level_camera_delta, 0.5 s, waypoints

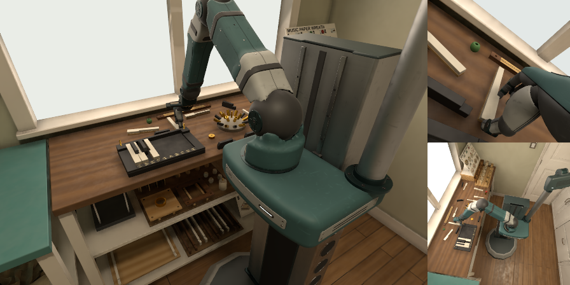R -161 554 1016, -8 100 -5, -34 2 94, 31, tips 15 15 124, 15 77 126, 7 44 71. Base. Camera 574, 0 54 84, 100 0 0

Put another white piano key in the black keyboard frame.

R503441490500500500485t501512498i502487498m500500494 B500500500
